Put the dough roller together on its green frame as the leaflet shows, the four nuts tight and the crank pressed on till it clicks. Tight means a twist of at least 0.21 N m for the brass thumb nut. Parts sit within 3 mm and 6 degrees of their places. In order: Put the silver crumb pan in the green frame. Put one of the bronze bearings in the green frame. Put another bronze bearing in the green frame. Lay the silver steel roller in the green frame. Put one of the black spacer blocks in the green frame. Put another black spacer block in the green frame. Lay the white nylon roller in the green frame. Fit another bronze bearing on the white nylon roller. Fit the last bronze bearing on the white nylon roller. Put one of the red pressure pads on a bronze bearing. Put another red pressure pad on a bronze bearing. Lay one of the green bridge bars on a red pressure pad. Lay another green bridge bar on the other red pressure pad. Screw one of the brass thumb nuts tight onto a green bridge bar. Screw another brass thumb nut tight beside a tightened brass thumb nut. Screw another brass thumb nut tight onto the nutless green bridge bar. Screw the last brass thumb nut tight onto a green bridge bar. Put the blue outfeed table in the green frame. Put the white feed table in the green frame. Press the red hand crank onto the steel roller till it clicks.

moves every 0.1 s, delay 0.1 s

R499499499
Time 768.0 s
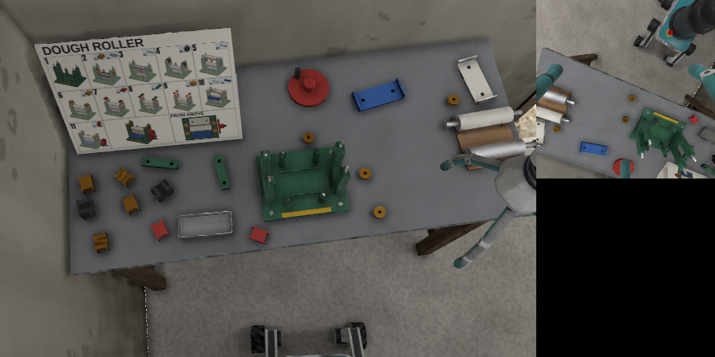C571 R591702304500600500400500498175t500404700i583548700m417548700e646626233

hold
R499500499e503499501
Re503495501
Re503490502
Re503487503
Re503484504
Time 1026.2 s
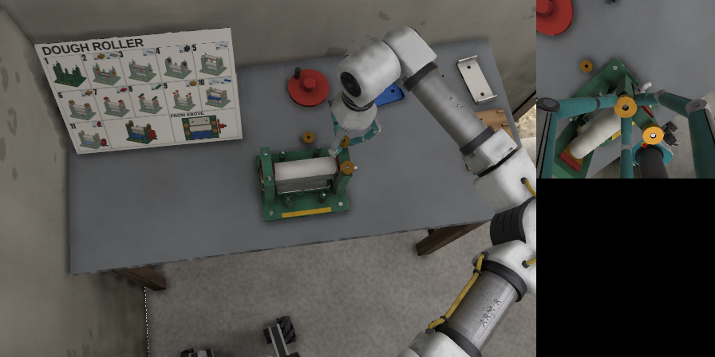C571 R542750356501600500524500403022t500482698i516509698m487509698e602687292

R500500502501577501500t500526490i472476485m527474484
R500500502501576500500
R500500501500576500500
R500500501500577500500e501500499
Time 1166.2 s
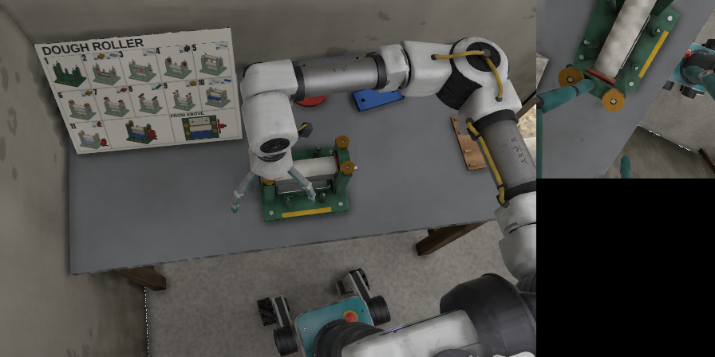C571 R503749331502600497512497401146t500444705i578545700m421545700e587686361

R507452528t500443487
R520450538504500501500e528460505
R536472539t500507502e543471505
R548495545501497500500t500520507e555487504
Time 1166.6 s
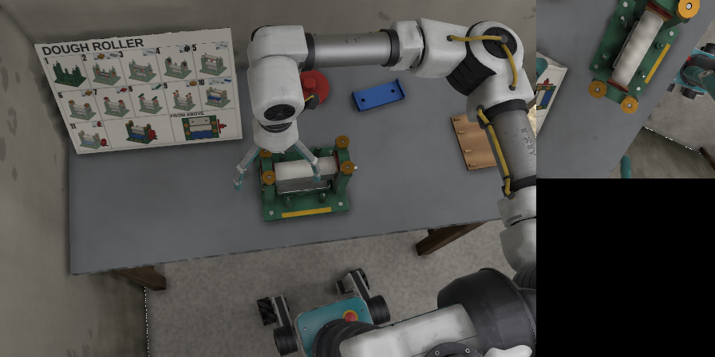C571 R509736343500600500511500401175t500391693i578545700m421545700e595676362

R553517549501496500500t500519506
R552527551500496500500
R551531551500496499500
R549531551500496499500
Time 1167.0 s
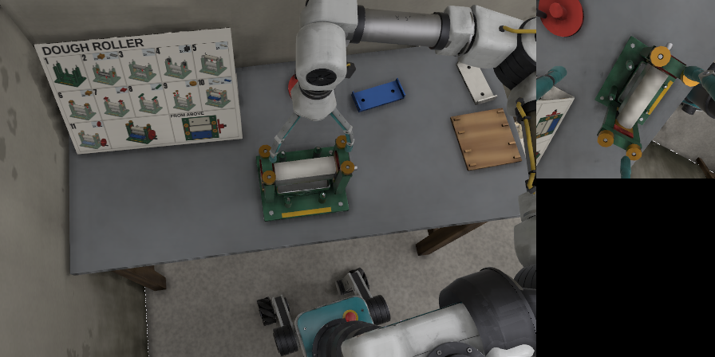C571 R529744363500600500516500401169t500409699i578545700m421545700e615679362

R548528553501495500500
R549527553501495500500
R550526554501495500500
R551528553501495500500
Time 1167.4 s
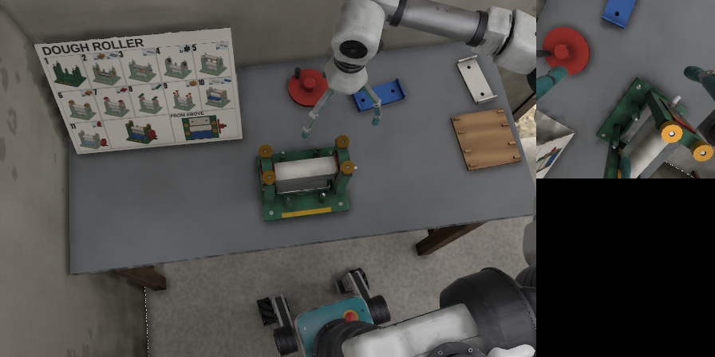C571 R544753380500600500521500402169t500409699i578545700m421545700e630683359

R550528554501496500500
R549528554501496500500
R548530554501496500500
R546532551
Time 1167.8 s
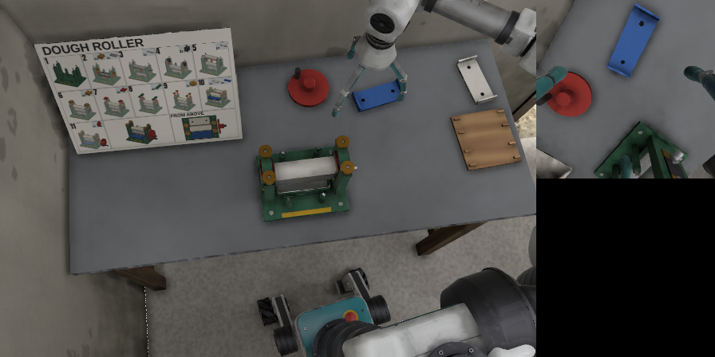C571 R561763399500600500527500404169t500409699i578545700m421545700e639687356

R540535543501497500500
R531533532
R518529518
R508522508
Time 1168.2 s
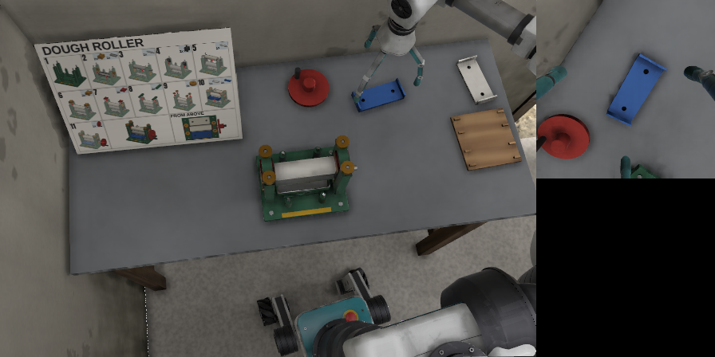C571 R573775411500600500529500404169t500409699i578545700m421545700e641692355

R502513501
hold
hold
hold
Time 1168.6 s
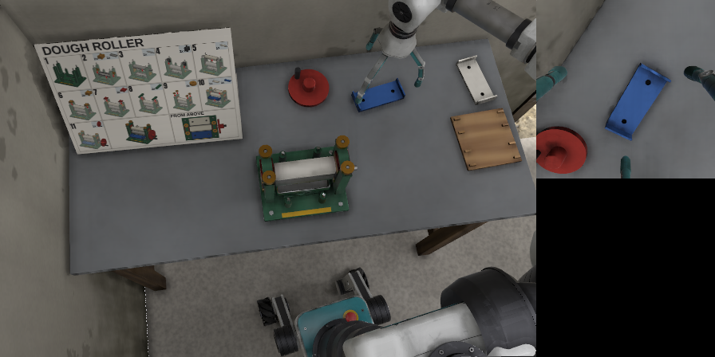C571 R574779412500600500529500404169t500409699i578545700m421545700e641693354

R495507500500499499500
R492516501500498499500
R492524501
R495525501
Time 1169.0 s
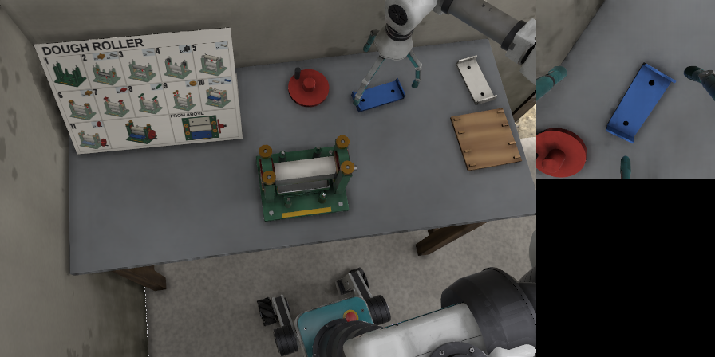C571 R572784413501600500531500405169t500409699i578545700m421545700e638696355

R498521500
R499515499
R499508498
hold
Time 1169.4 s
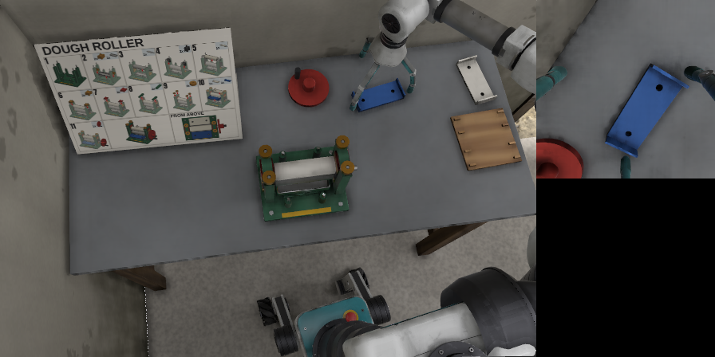C571 R571790413501600500531500405169t500409699i578545700m421545700e637698355

hold
R500499499
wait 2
Ri494497500m505497500
hold
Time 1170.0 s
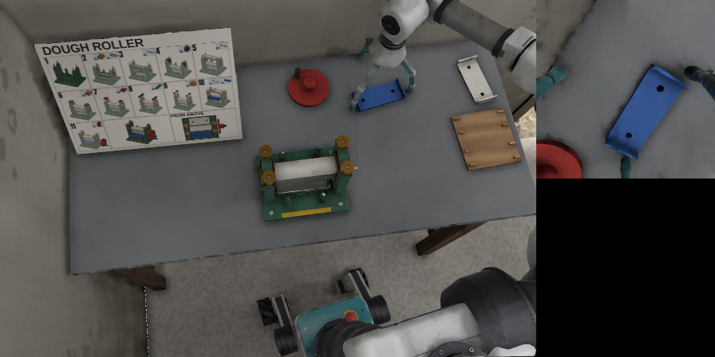C571 R571790413501600500531500405167t500409699i577545700m423545700e637699355

Ri494496500m505497500
Ri493496500m506497500
Ri493496500m506496500
Ri494496499m506496499
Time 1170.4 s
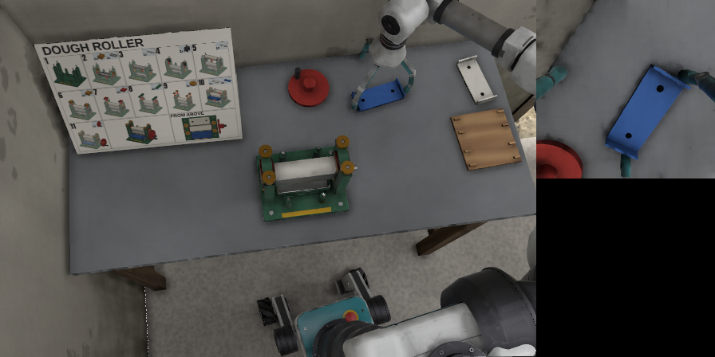C571 R572790413501600500531500405154t500409699i568539700m430540700e637699355

Ri493496499m507497499
Ri491496500m509497500
Ri487496500m513497500
Ri484497501m517496501
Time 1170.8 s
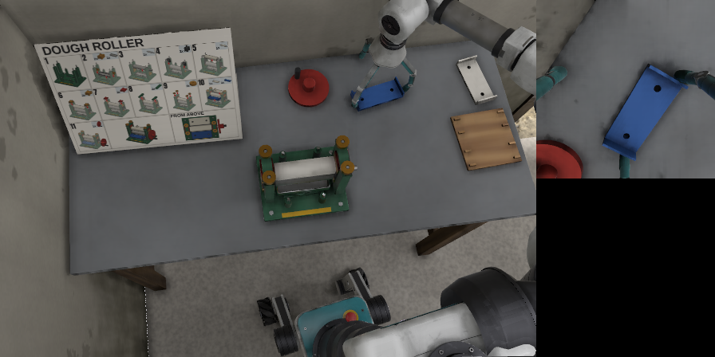C571 R572790413501600500531500405151t500409699i567536698m431538698e637699355

Ri481498502m521496502
Ri479500503m524496502
hold
hold
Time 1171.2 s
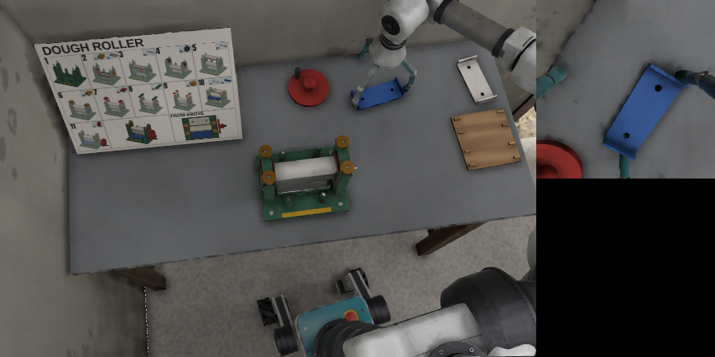C571 R572790413501600500531500405151t500409699i568539699m432537698e637699355

R499487498
R498474498
R497455496
R497443491
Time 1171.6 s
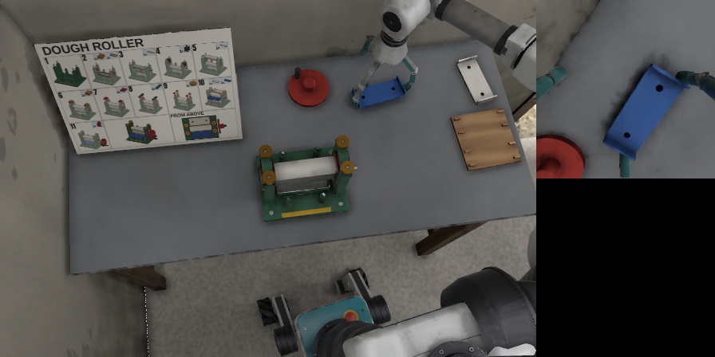C571 R571783413501600500531500405152t500409699i568539699m433537698e638696355

R492436482
R485436473500502500500
R476443461500503500500
R469451452500504500500
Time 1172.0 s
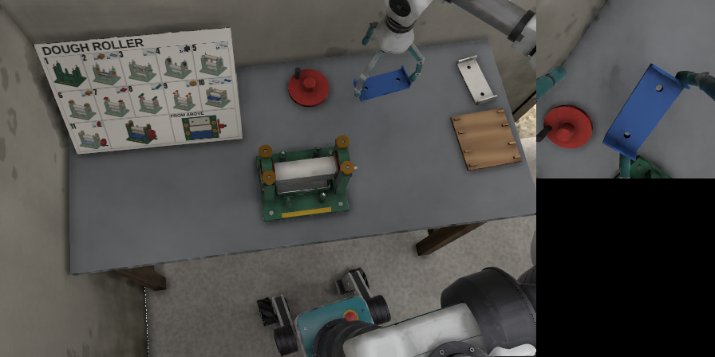C571 R567762405500600501529501404152t500409699i568539699m433537698e641687355

R466456445500504500500
R465458442500504500500
R465460440501504500500
R464462439501504499500
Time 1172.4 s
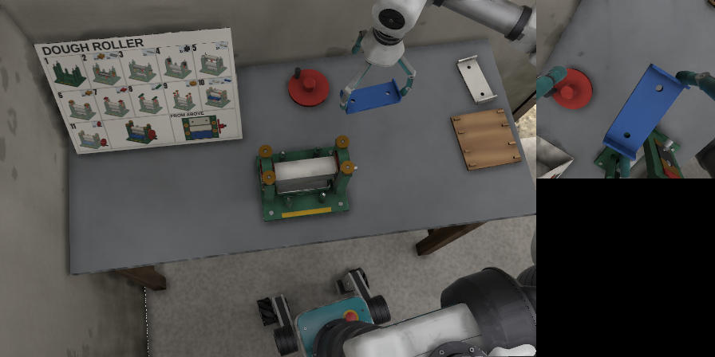C571 R555748386500600503524502403152t500409699i568539699m433537698e639682356

R464463439500505500500
R464465439500505500500
R464466438500505500500e471481508
R463466437500504500500e464479508
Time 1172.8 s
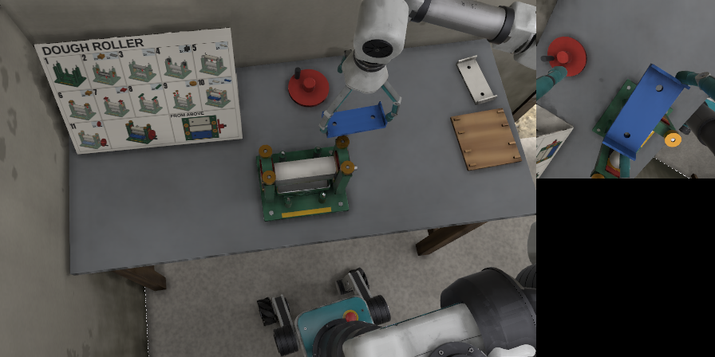C571 R543736366500600504519504402152t500409699i568539699m433537698e630677359

R462464437500504500500
R461468438500504500500e456470506
R464487441500503500500e457474502
R468511447500503500500
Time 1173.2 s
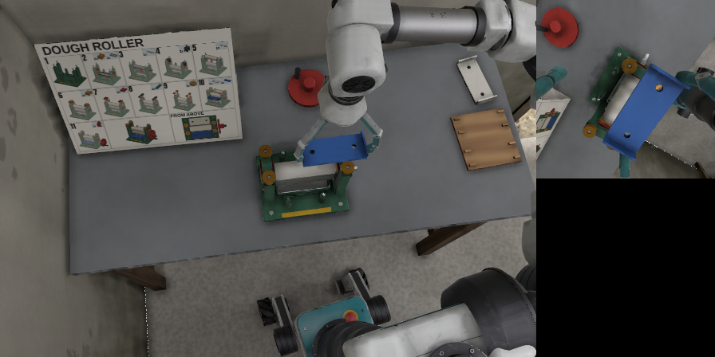C571 R530726345500600505514505401152t500409699i568539699m433537698e614667361

R479539463
R490559480
R499569494
R502570499
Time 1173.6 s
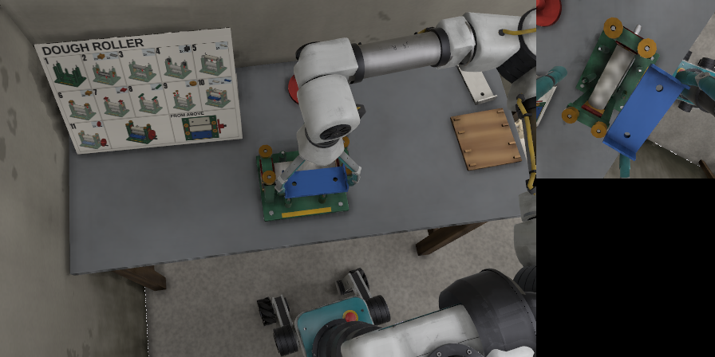C571 R525743336501600505512505401152t500409699i568539699m433537698e608674362

R501563500
R499555499
R498544498
R498535497
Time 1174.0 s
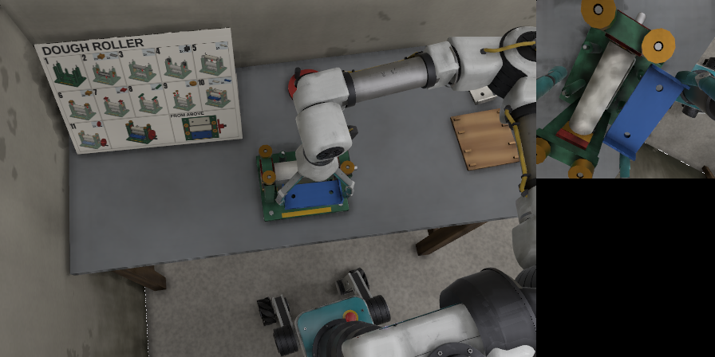C571 R525763336501600504512504401152t500409699i568539699m433537698e608685362

R498528497
R497522498
R497513499
hold
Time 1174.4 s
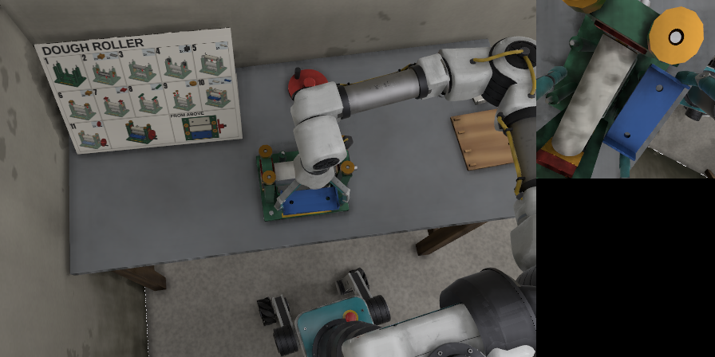C571 R524772336500600504512504401152t500409699i568539699m433537698e607690362

hold
hold
R499500501503499500500
R498500504506499500500
R497500506508498500500
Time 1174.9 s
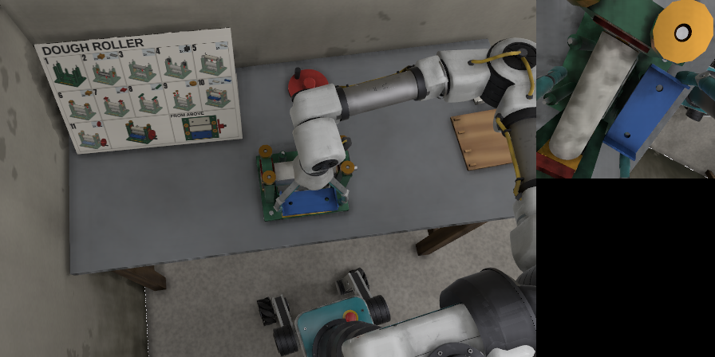C571 R524773336500600506513506401152t500409699i568539699m433537698e607690362

R496499506508498500500
R497499504506499500500
hold
hold
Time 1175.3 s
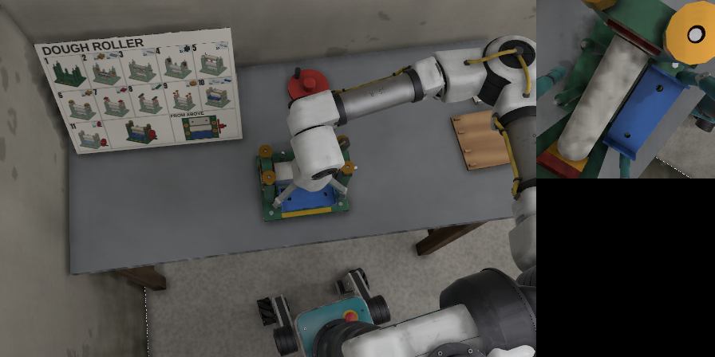C571 R523773339500599514514514402152t500409699i568539699m433537698e604689362

hold
hold
R499500499501499499500
R499501499501499498500
R499503499
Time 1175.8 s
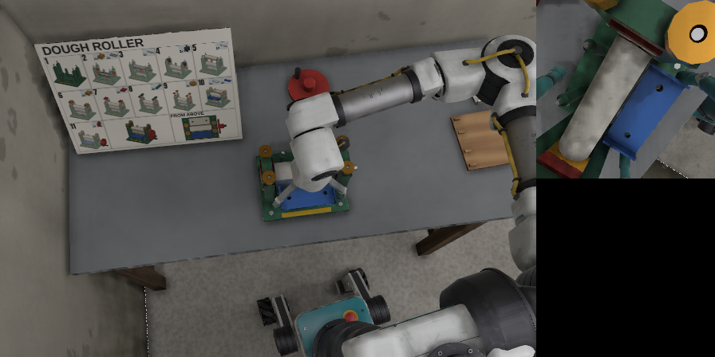C571 R523773339501599516515515402152t500409699i568539699m433537698e604689362

R500503499
R500504499e500499500
R500505499
R499505499
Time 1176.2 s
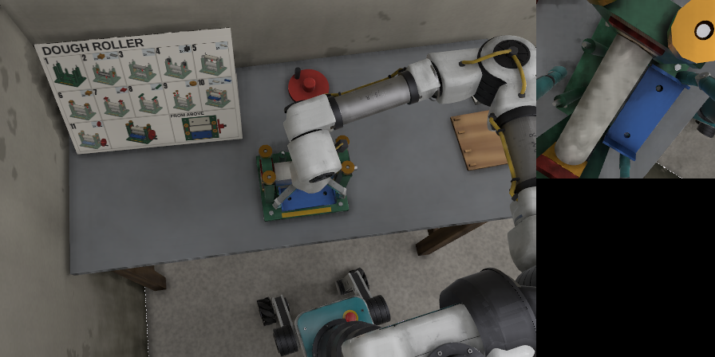C571 R523774339501599516516515402152t500409699i568539699m432538698e603689362

R499506498
R499505498
R499504498
hold
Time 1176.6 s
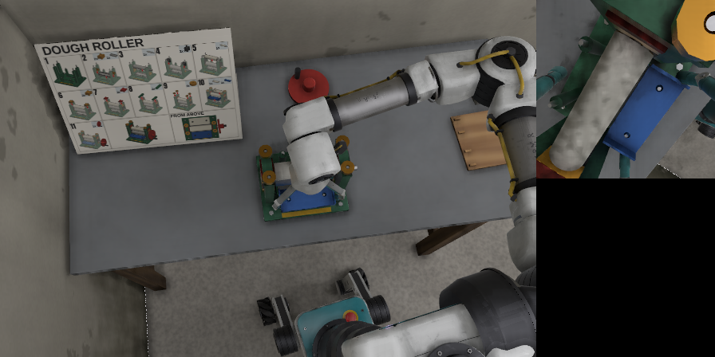C571 R523777339501599516515515402152t500409699i568539699m433537698e603690362

hold
hold
R500498498
R500496498
R500494498501500500500
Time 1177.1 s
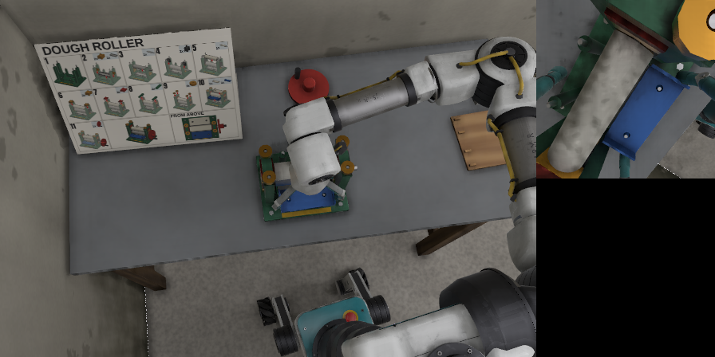C571 R523777339501599516515515402151t500409699i568539699m433537698e603690362

R501493497502500501500
R501493496503500501500
R501493496503500502500
R501496496
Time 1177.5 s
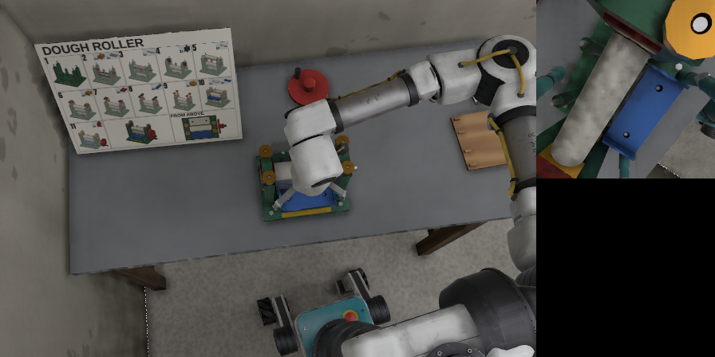C571 R523775339500598519515518403151t500409699i568539699m432537698e603688362

R501499497
R500503499
R499505499
R498506499
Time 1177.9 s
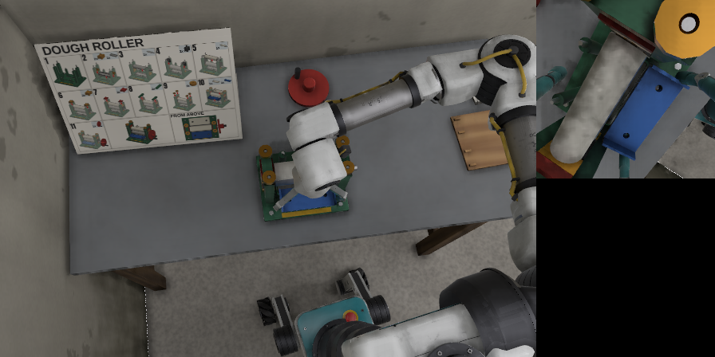C571 R524775338499598519515519403151t500409699i568539699m432537698e603689362

R499506500
R499505499
R500504499
hold
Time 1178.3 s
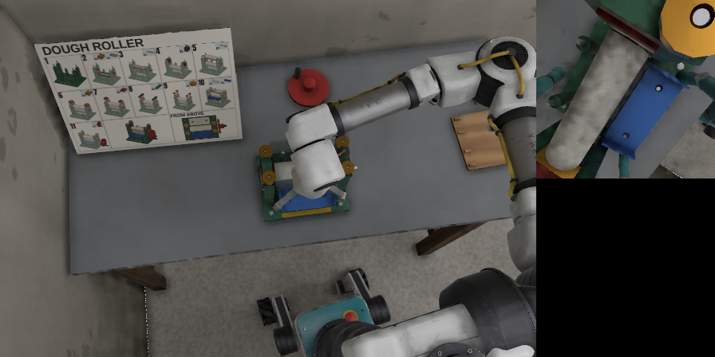C571 R523777338499598519515519403151t500409699i568539699m433536698e603690362

hold
Ri507504500m494503500
Ri504502501m496502501
Ri503502502m497502502
Ri505502501m497502502
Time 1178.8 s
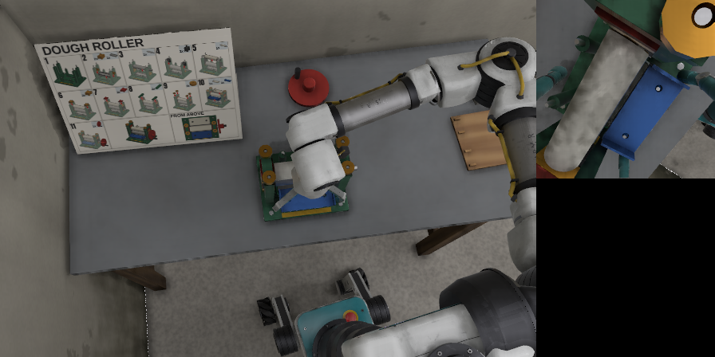C571 R524778338499598519515519403157t500409699i572542700m428538699e603690362

Ri506503500m496504501
Ri507504499m494506500
R499499499m495505499
hold
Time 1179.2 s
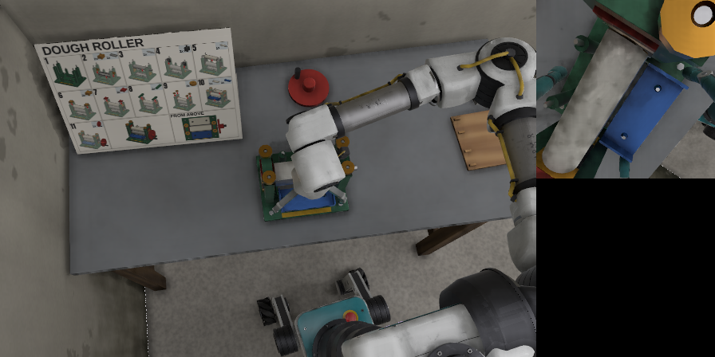C571 R524778338499598519515519403167t500409699i579545700m423543700e603690362

Rm498502500
Rm499501500
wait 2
R499485498i499499500m501499500
R498468497
R498447497
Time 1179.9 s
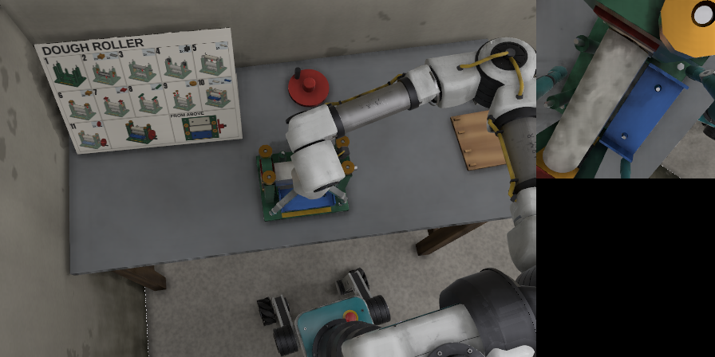C571 R523775338499598519515519403169t500409699i579545700m421545700e603688362

R498434497
R500424498e502457500
R502420501
R510420506500497499500
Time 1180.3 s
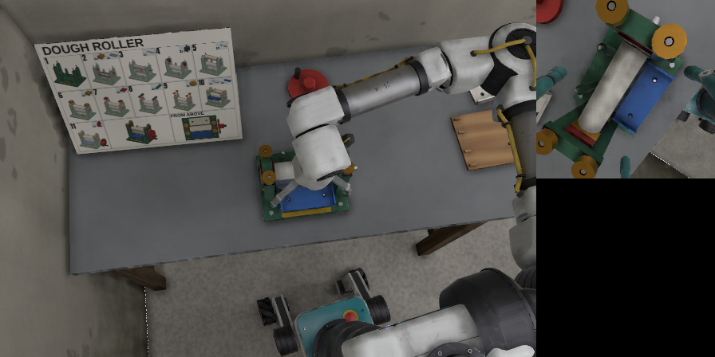C571 R523753338499598519515519403168t500409699i579545700m421545700e604675362

R521428512499493499500
R537453524499486498500
R551481535498481497500
R560505542498477497500
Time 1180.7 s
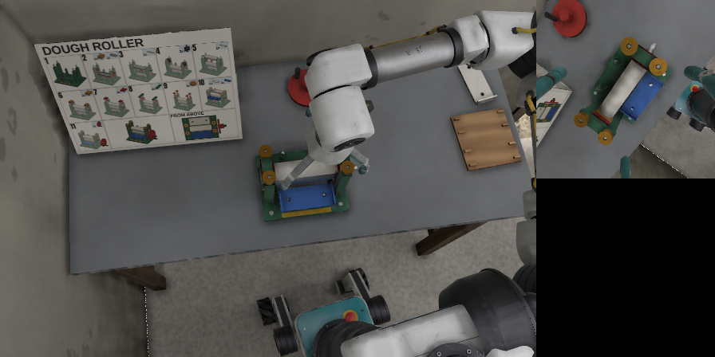C571 R531731344498598518525518405168t500409699i579545700m421545700e619667361

R563518544498474497500
R562525544498472497500
R560528543498470496500e572518471
R560529544498469496500
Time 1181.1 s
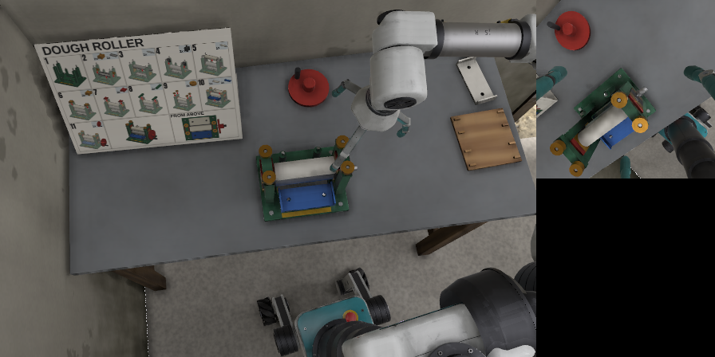C571 R553738359496599514553514417168t500409699i579545700m421545700e646674353

R561530545499468496500
R562529544498467497500
R561527545498466497500
R560523545498466497500
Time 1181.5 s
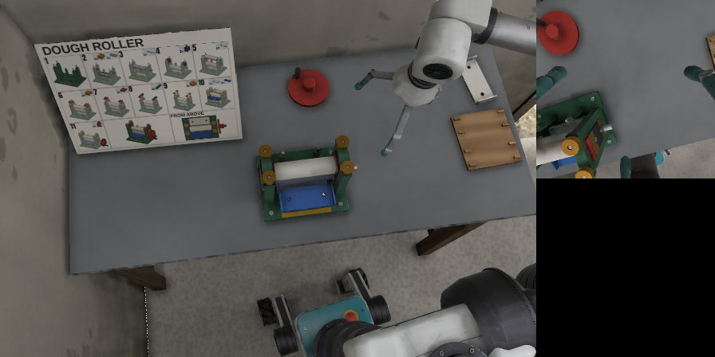C571 R577749376495599509584509446168t500409699i579545700m421545700e664679342

R559521545499466496500
R560520545499467496500
R561521544499468496500e515504486
R562524544498470497500e510505490
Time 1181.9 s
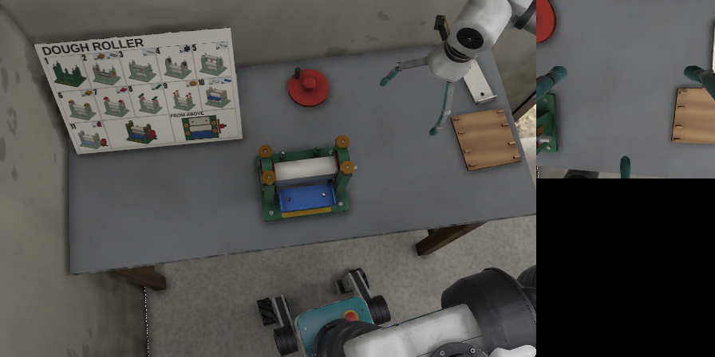C571 R595756390496600505597505478168t500409699i579545700m421545700e671681336

R562525545499471497500e505505495
R562526544499473497500e501506499
R560527541499475497500
R552528535500479498500
